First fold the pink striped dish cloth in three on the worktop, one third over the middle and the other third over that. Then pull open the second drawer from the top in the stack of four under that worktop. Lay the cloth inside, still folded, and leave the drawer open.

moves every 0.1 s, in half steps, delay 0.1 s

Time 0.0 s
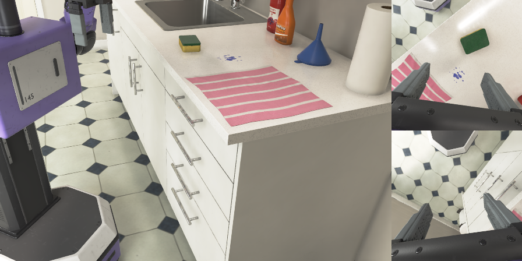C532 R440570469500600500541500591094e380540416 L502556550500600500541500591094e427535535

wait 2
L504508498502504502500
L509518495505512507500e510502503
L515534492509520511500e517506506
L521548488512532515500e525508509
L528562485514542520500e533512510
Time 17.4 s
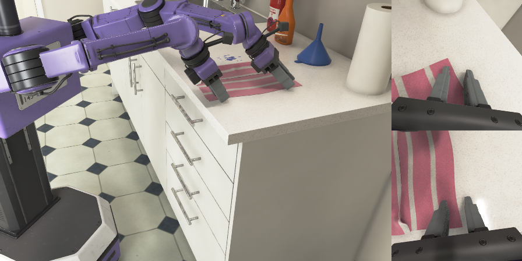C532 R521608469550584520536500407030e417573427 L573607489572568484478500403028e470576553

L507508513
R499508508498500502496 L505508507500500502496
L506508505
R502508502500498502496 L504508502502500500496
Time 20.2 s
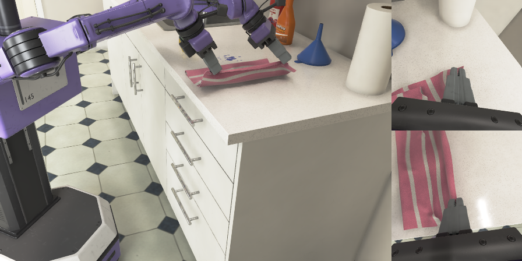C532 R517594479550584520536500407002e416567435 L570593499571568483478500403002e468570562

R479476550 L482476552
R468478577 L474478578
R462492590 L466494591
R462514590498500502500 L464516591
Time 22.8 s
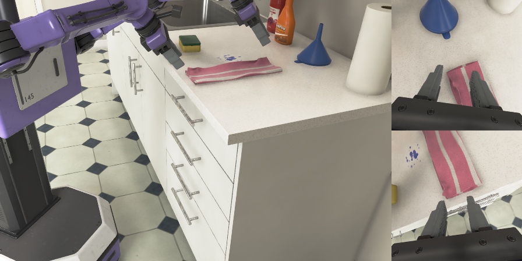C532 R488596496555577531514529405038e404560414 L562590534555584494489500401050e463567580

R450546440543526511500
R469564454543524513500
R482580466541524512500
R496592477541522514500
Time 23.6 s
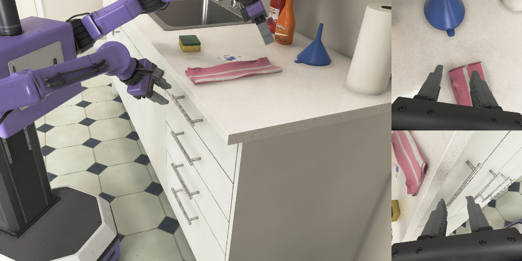C532 R483619485556567549486566426038e398578395 L563590534549587497493500400050e465567574

R510602485542520521500
R508604485542518523500
R510604485544516523500
R509604487542516525500
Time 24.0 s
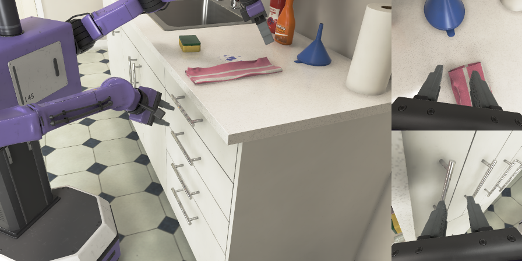C532 R484635483554561558471578445038e397591390 L563590534549587497493500400050e465567574

R513606489540514524500
R521606496536512524500
R526608503534510524500
R535610510530510523500
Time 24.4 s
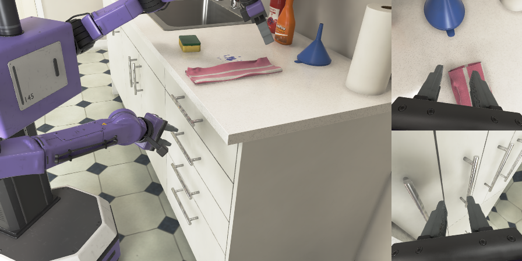C532 R487654481550554568455583467038e397609390 L562590534549587497494500400050e465567574

R537606514526508521500
R529580511519506514500
R515546508
hold
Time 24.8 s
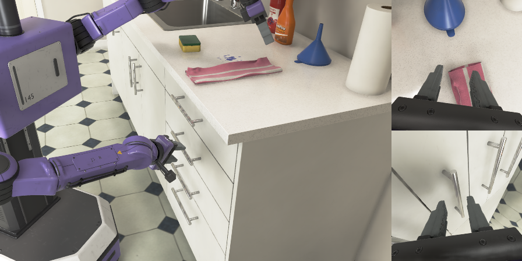C532 R492668483547550572446582479038e399622396 L563590534549587497494500400050e465567574

hold
hold
hold
R514512522
R524526543
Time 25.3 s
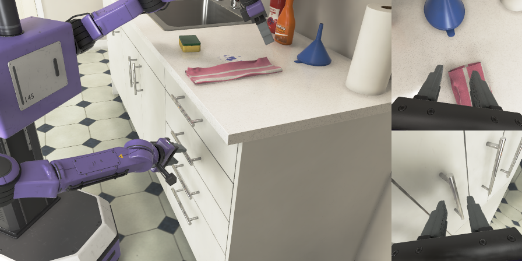C532 R492668484548550572446582480038e399623397 L563590534549587497493500400050e465567574

R532536558
R534536556
R524526539
hold
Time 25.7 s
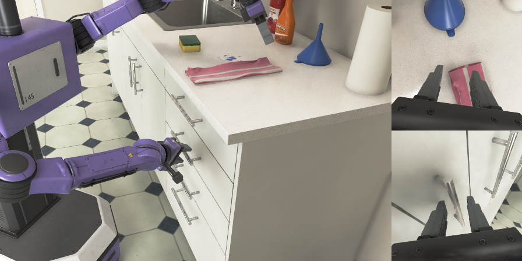C532 R497674492547550573446581479038e405626405 L563590534549587497494500400050e465567574

hold
R500502502500500500462
hold
R500500500
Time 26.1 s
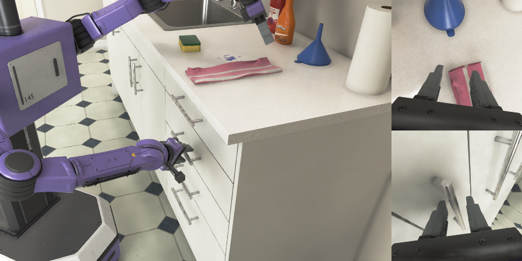C532 R498674493548550573446582480011e405627406 L563590534549587497493500400050e465567574

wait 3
R496502498
R479502492
R456502483
R423502470
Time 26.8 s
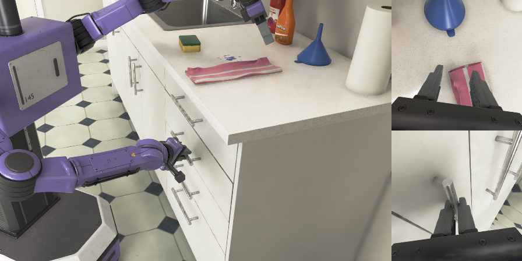C532 R497674493548549572447582480012e404626404 L563590535549587497494500400050e465567574

R392502458
R372502452 L492494497
R371502450
R374502452
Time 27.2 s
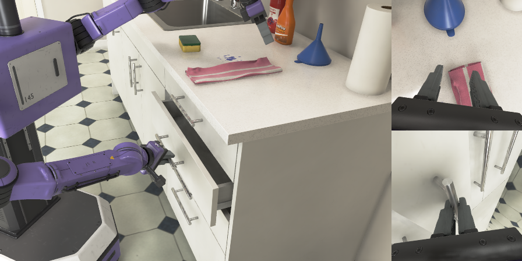C532 R479674486549549572447582480012e394622392 L562589534549587497493500400050e465567574

R376502455
R374502454 L500498498
R372502452
R372502454
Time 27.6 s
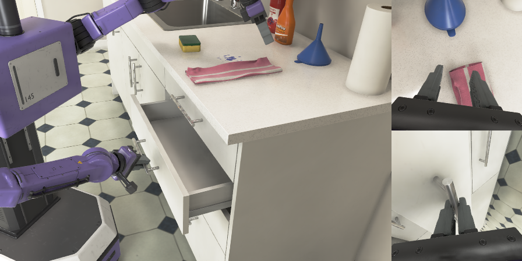C532 R460674479549550572447582480012e379618382 L563590535549587497493500400050e465567574

R374502454
R376502455
R378502455
R390502460
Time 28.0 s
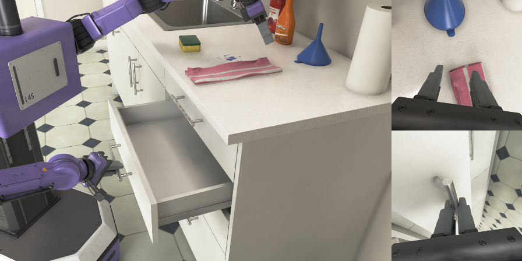C532 R440674471548550572447582480012e360614376 L563590534549587497493500400050e465567574

R405502466
R436502479
R465502488500500502526 L500500500
hold
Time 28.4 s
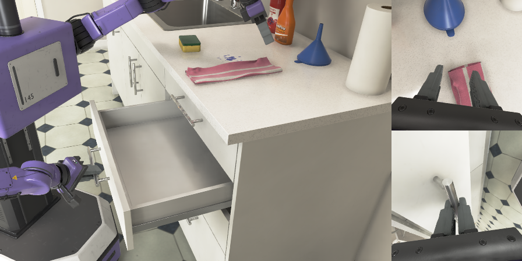C532 R428674467548549573446582480027e346611375 L562589534549587497493500400050e465567574

R496502498
hold
hold
R498500500
hold
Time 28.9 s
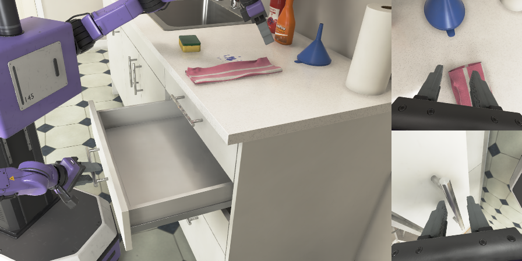C532 R428674466548550572446582479038e346611375 L563590534549587497494500400050e465567574

hold
R486482476
R477464451
R488434428
R507414418
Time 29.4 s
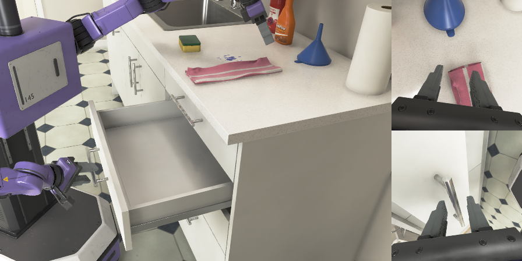C532 R425670461548550572446581479038e338608375 L563590534549587497493500400050e465567574

R531398415
R543392414500500500503
R553392421498498498500
R557396438493498493504
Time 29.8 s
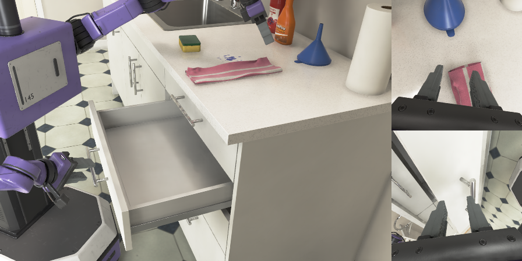C532 R431654447548550572446581479041e330603377 L563590534549587497494500400050e465567574

R567410471485494486500
R578422506476492479500
R585434533467490474500
R589438548463490472503
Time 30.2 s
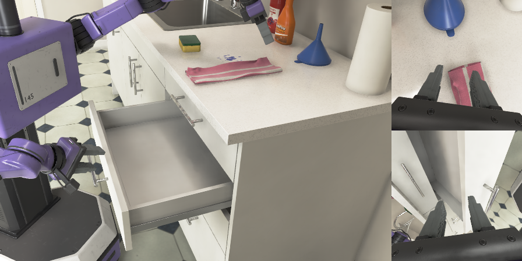C532 R440642444549553569452583471042e334602376 L562590534549587497494500400050e465567574

R589440554461488472500
R591442556461486474500e627480497
R591442556459486473500
R591442556458486475504
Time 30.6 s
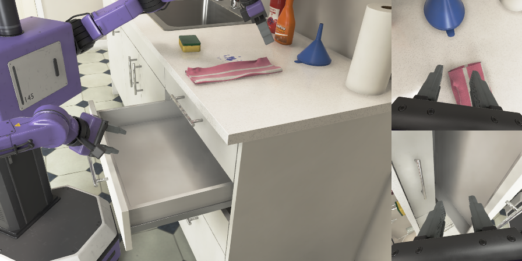C532 R456632454553560560469579448045e357598374 L563590534549587497494500400050e465567574

R591440556458484475500
R588440558460484478500
R584440561460482480500
R578440565460480482500
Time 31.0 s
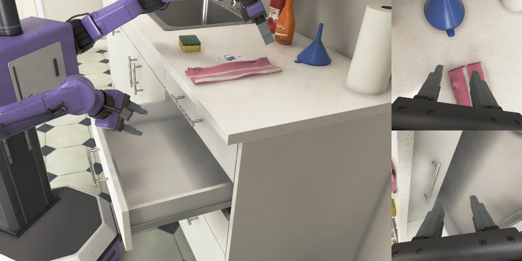C532 R470623463555566551484569429049e377591379 L563590534549587497494500400050e465567574

R567438571458480483500
R556436578458478483500
R543434587457478485500
R534432592457476487500
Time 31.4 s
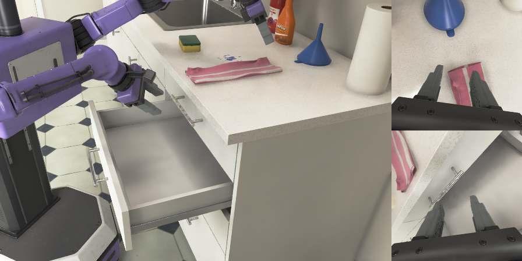C532 R480613474556572542498551414049e392579390 L563590534549587497494500400050e465567574

R528430596457476489500
R526430597457474491500
R524430597459472492500
R526430597460472494500 L498502502
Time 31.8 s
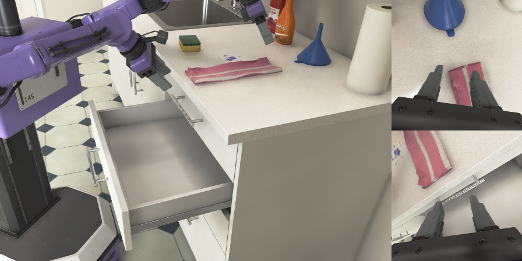C532 R484602489554578532513529405049e403567406 L563590534549587497494500400050e465567574

R528436596462472496500 L498512502
R532444592464472496500 L500522504
R543466583470476499500 L499532506
R557492570474480499500 L501536510
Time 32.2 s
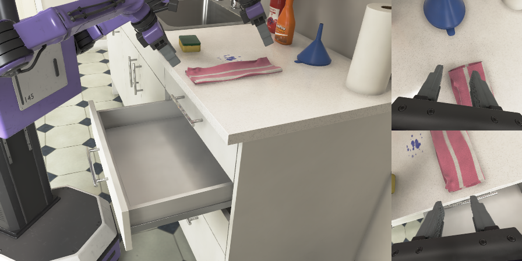C532 R489593504551583524528510405049e409559426 L562592535549587497494500400050e465568575

R574520556480484500500 L499536508
R582540543486486499500 L501534508
R565536529 L500526504
R539524514496496498500
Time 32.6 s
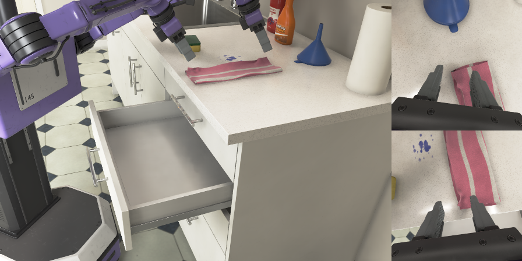C532 R501597512549585520536501407049e415563443 L563598536549587497494500400050e465569578

hold
hold
hold
hold
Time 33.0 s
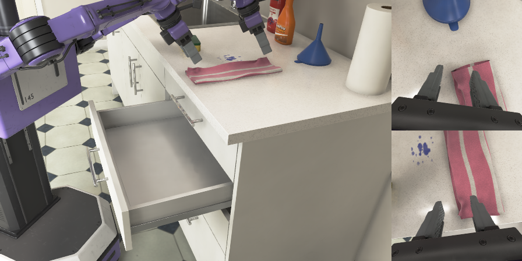C532 R503598513549585519536500407049e415564445 L562598536549587497493500400050e465569579

R498516500492496503500 L500514500493502511500
R496530502483490508500 L500528500488502523500
R494542503477488512500 L500540500484502533500
R496546504477486512500 L502544498486502535500
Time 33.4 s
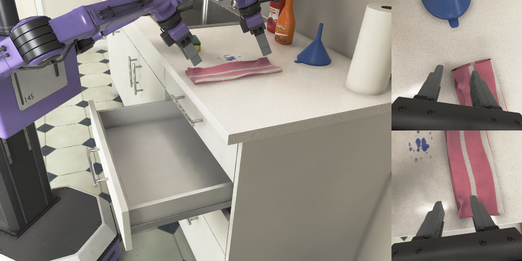C532 R502602513546587515540495408049e416565448 L562602536541591493493495400050e466571576

R496542502483490508500e512522523 L500544498489502527500
R496536500e513522507 L498538498
R498524500 L498526498497500508500
R498512500 L498514500
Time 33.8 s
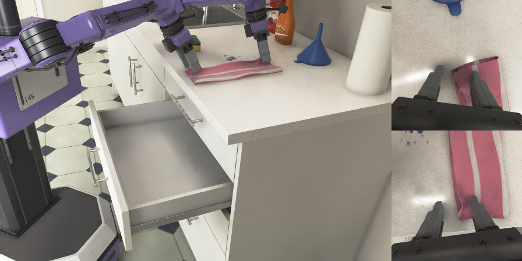C532 R502607513542590511544490411049e417568451 L563608536530595488493490401050e469574570

R500506496 L498506496
R503506490500500502496 L499508490500500500496
R505508487 L498508484
R510508481498500502496 L498508478500500502496
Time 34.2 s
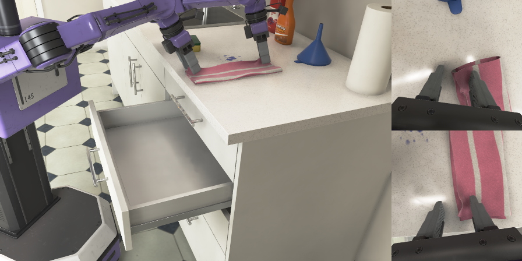C532 R502608513542590511544490411045e417569450 L562608536530595488493490401046e469574570

R512508477498500500496 L499508476
R513508473 L499508472500500502496
R515508471498502500496 L501508470
R513508475 L501508472498500500496
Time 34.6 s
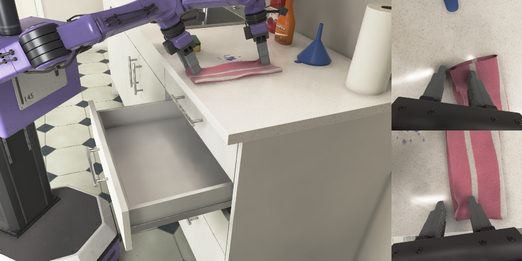C532 R503608511542590512544491411039e418569449 L562608534530595489493491401040e469574568

R512508479496502500496 L503508476
L504508482498500502496
R509508487498500500496 L503508486
R507508491 L503508492498500502496
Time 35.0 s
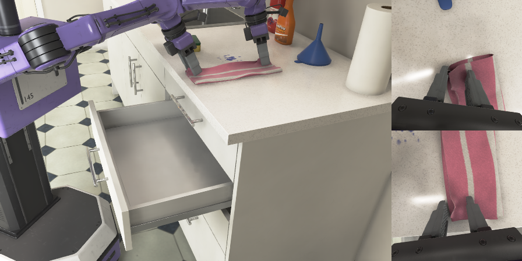C532 R503608509542590511544490411032e418569448 L562608531529595489493491401033e469574566

R507508493498500500496
L504508496498500500496
R507508493498500500496
L505508494498500500496
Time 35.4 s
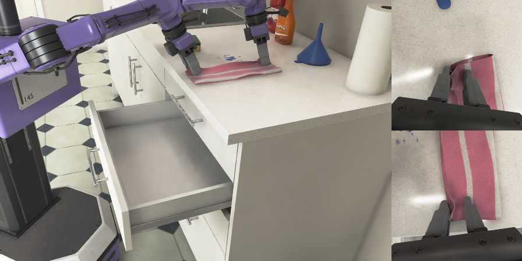C532 R503608509542590511544490411025e418569448 L562608531529595489493490401026e469574566

R505508494498500500496
L505508494498500500496
R505508494498500500496
L504508496500500500496
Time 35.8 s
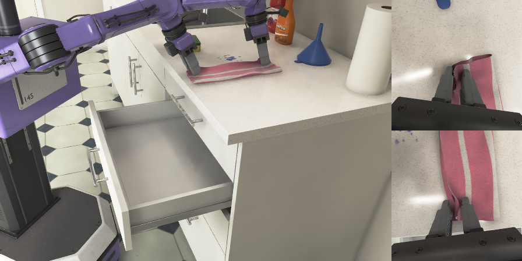C532 R504608508542590511544490411018e418569448 L562608531529595488493490401018e469574567

R504508496500500500496
L504506496500500500496
R504506498500500500496
L504506500500500500497
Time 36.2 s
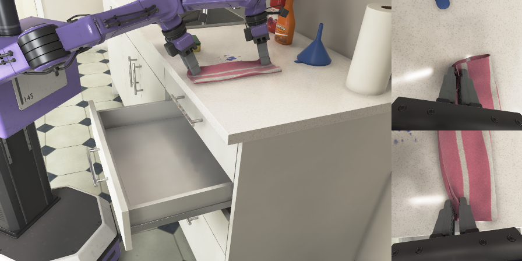C532 R504608508543590511544490411010e418569448 L562608530530595488493489401011e469574567

R502508500500500502497
L504508502502500500497
R502508500500500502497
hold
